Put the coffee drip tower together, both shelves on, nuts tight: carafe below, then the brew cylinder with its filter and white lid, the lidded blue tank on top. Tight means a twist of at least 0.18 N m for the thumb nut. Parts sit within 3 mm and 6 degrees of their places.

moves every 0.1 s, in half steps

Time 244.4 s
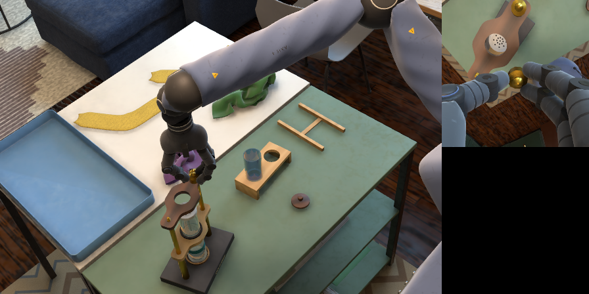C547 R446788491500600500599500515015t500481676i515518678m485518678e553682508

R429504457500478500500
R427506456500478500500e448508447
R434512461499480502500e454512458
R452526470499484502500e468512472
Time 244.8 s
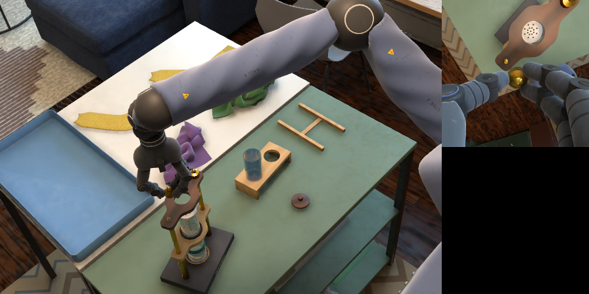C547 R431789482500600500595500531015t500481676i515518678m485518678e540686497

R473534483
R489534496
R497524503
R499512502500498500500
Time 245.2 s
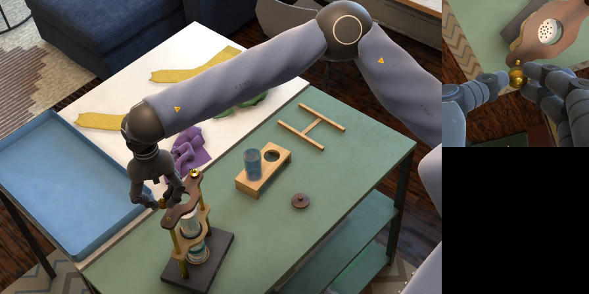C547 R427795479500600500594500535015t500481676i515518678m485518678e536690496

R499504502
hold
hold
hold
hold
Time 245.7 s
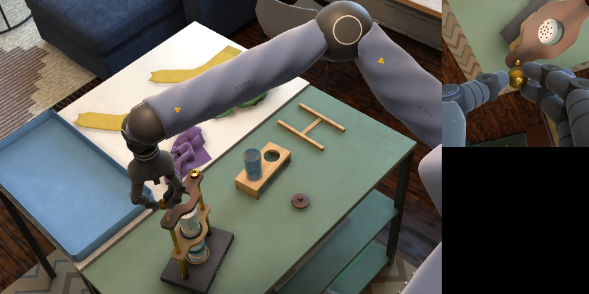C547 R427795479500600500593500536015t500481676i515518678m485518678e536689496

R499504504
hold
R499502504
R499502504
hold
R497506501
R497516501
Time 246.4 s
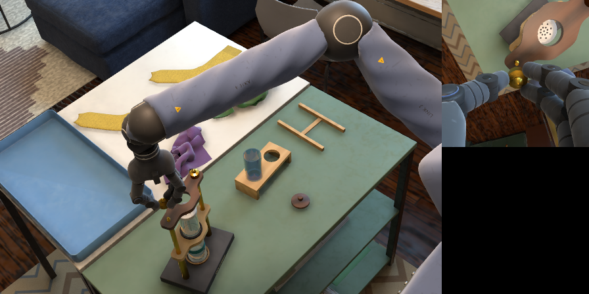C547 R428796479500600500593500535015t500481676i515518678m485518678e536690496

R497526501
R499532504
R499534504
R499532504
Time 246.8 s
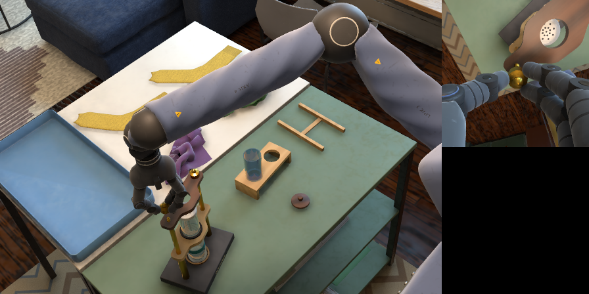C547 R427801479500600500593500536015t500481676i515518678m485518678e535693498

R497530501
R497526501
R497522501
R497516501
